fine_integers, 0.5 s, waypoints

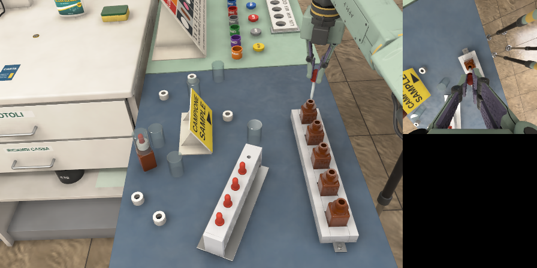R 466 -70 180, 0 0 -100, -92 40 0, 10. Base. Camera 697 639 715, 5 -70 -71, -100 1 -8
46620,-7029,18039,-17184,26296,-37,960,0,0,0

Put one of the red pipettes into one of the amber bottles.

46583,-6972,15749,-17184,26276,-20,711,3,-2,-1
